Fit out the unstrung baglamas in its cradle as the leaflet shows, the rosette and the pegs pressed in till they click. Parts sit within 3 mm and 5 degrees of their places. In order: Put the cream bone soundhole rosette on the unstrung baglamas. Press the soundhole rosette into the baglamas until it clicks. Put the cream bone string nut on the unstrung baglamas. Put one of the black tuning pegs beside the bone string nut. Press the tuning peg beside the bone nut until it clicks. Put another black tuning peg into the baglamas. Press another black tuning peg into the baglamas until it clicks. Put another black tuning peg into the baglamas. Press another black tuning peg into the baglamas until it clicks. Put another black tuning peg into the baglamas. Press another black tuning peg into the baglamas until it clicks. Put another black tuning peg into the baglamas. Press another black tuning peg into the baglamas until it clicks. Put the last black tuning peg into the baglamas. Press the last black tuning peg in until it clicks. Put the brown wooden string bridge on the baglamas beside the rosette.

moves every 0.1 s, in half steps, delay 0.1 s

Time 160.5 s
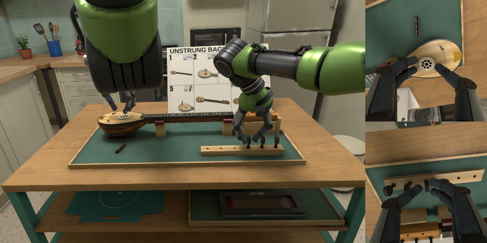C526 R545586397495600500400495502015t500484645i512516646m488516646e578515325 L445571427500600500407500538034t500526645i512475646m488475647e480515336

hold
R501500496
R501502494
hold
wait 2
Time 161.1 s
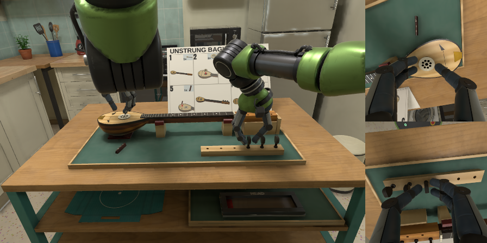C526 R545586396495600500400495502015t500484645i512516646m488516646e578516325 L445571427500600500407500538034t500526645i512475646m488475647e480515336

R501498494
Rt500502500i500497500m500497500
R501498494t500502499i500498499m500498499
Rt500502500i500498500m500498500
Rt500502500
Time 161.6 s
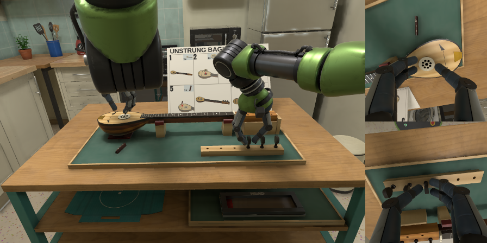C526 R545586396495600500400495502012t500485645i512514646m488514646e578516325 L445571427500600500407500538034t500526645i512475646m488475647e480515336

Rt500500501
Rt500502500i500499500m500498500
Rt500502500i500498500m500497500
Ri500499500m500499500
Rt500505498i500497499m500497499
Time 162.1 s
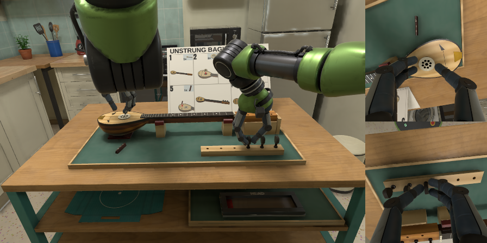C526 R545586396495600500400495502008t500487645i512512646m488512646e578516325 L445571427500600500407500538034t500526645i512475646m488475647e480515336

Rt500501500i500501500m500499500
Rt500503499i500498499m500498499
Rt500504499i500496499m500496499
Rt500505498m500495499
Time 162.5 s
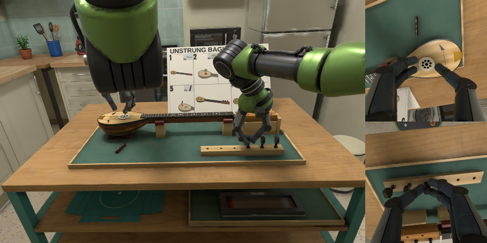C526 R545586396495600500400495502004t500490644i512511646m488511646e578516325 L445571427500600500407500538034t500526645i512475646m488475647e480515336

Ri500496499m500495498
Rt500504498m500495498
Rt500503499
Ri500499500m500496499
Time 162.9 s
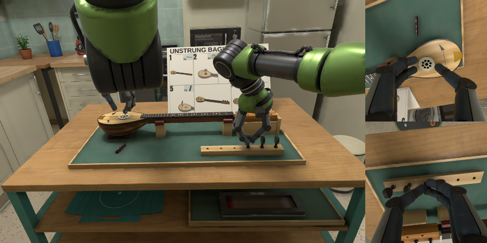C526 R545586396495600500400495502000t500491644i512508645m488509646e578516325 L445571427500600500407500538034t500526645i512475646m488475647e480515336

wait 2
Rt500501500m500498500
Rt500500499i500500499m500500499
Rt500499500i500502500m500501500
Rt500497500i500503500m500503500
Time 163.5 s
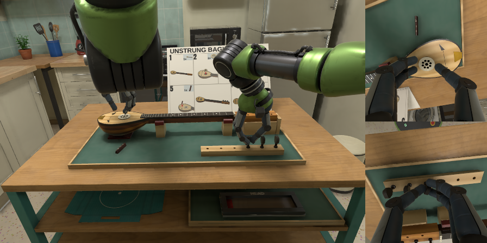C526 R545586396495600500400495502002t500491644i512508645m488510646e578516325 L445571427500600500407500538034t500526645i512475646m488475647e480515336

Rt500496500i500505500m500504500
Rt500496500i500504500m500504500
Rt500496501i500503501m500503500
Rt500496501i500503501m500502500
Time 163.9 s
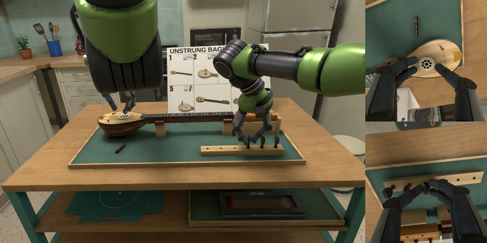C526 R545586396495600500400495502010t500487644i512513645m488514646e578516325 L445571427500600500407500538034t500526645i512475646m488475647e480515336

R502498498500506500500m500502500
R502498500500514498500i500502501
R502500502500522498500
R501500504500526498500t500499500
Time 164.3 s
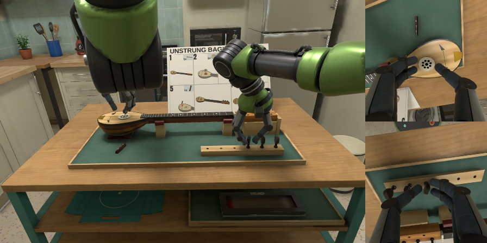C526 R545586396496600500400496506015t500483645i512515646m488516646e578515325 L445571427500600500407500538034t500526645i512475646m488475647e480515336

R501500504500524500500i500501500
R501498504500520500500
R502498500500514500500
hold
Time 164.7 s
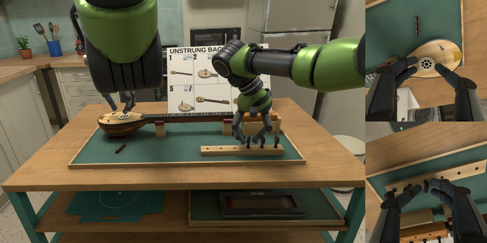C526 R545586397496600501402496519017t500483645i512516647m488516646e577514328 L445571427500600500407500538034t500526645i512475646m488475647e480515336

hold
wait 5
Rt500501500i500499500
Rt500504499i500497499m500497499
Rt500501500i500499500m500499500
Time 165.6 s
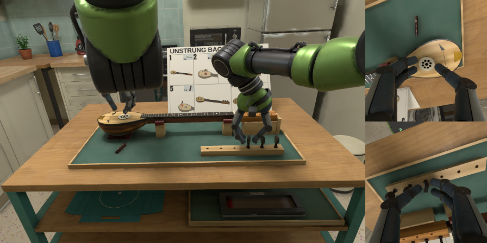C526 R545586397496600501402496522016t500483645i512516646m488516646e576514329 L445571427500600500407500538034t500526645i512475646m488475647e480515336

Rt500503499i500497499m500497499
Rt500499500i500500501m500501500
Rt500503499i500498499m500498499
Rt500506498i500496498m500496499
Rt500507498i500495498m500495499
Rt500498501i500501501m500501501
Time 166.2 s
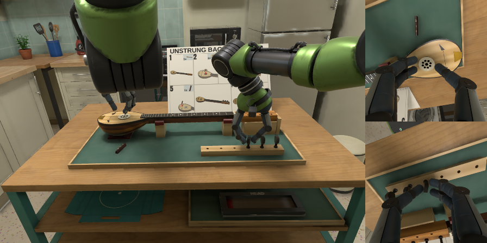C526 R545586397496600501402496522009t500487644i512513645m488513645e576514329 L445571427500600500407500538034t500526645i512475646m488475647e480515336

Rt500497501i500502501m500502501
Rt500501500i500499500m500499500
Rt500498501i500501501m500501501
hold
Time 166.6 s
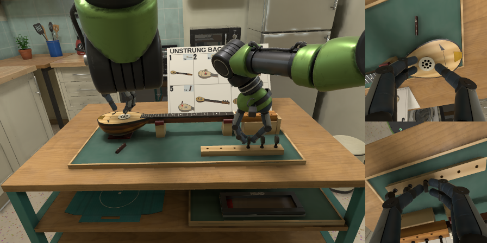C526 R545586397496600501402496522009t500487644i512513646m488513646e576514329 L445571427500600500407500538034t500526645i512475646m488475647e480515336

Rt500501500i500499500m500499500
Rt500502501i500497500m500497500
Rt500501500i500498500m500498500
Rt500504499i500496499m500496499
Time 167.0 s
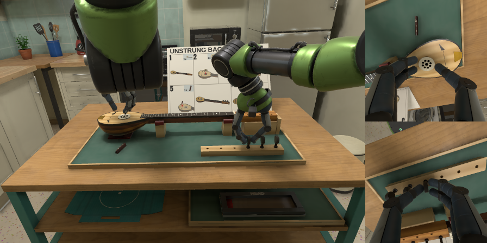C526 R545586397496600501402496522007t500488645i512512646m488512646e576514329 L445571427500600500407500538034t500526645i512475646m488475647e480515336

Rt500501500i500499500m500499500
Rt500504499i500498499m500497499
Rt500506497i500496498m500495498
Ri500495498
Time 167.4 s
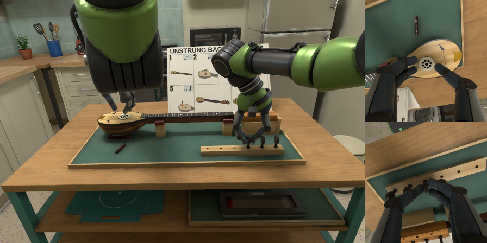C526 R545586397496600501402496522005t500489645i512511646m488511646e576514329 L445571427500600500407500538034t500526645i512475646m488475647e480515336

Rm500495498
Rt500505498m500495498
hold
hold
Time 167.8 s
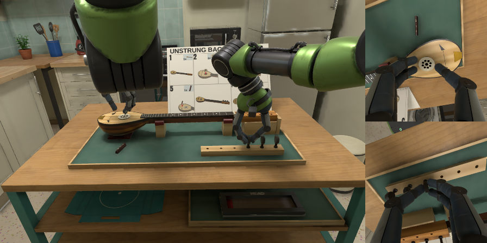C526 R545586397496600501402496522003t500490644i512510646m488510646e576514329 L445571427500600500407500538034t500526645i512475646m488475647e480515336

Rt500506498
hold
Rm500494498
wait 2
R500494498500496500500
R502490498500492500500
R502486498500488500500
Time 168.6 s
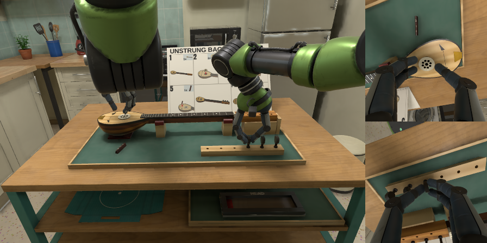C526 R545586397496600501402496520003t500490644i512510646m488510646e577514328 L445571427500600500407500538034t500526645i512475646m488475647e480515336

R504484499500486500500
R503482496500484500500
R503480496500484500500
R503480496500482500500
